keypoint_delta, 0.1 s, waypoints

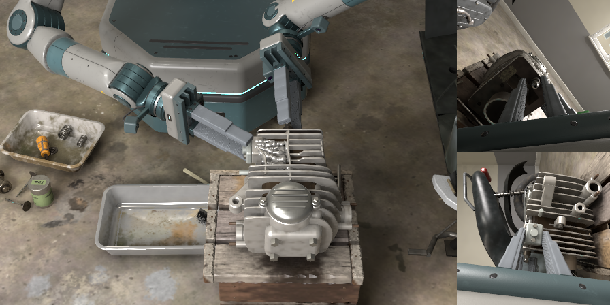R 0 896 923, 82 10 -56, 0 98 18, 34. L 83 882 966, -1 18 -98, -50 -85 -15, 29. Camera 1313, -2 70 71, 100 3 0

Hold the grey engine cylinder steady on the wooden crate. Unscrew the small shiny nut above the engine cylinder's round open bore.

R500500500500514501499494498 L500500500514525504485476495
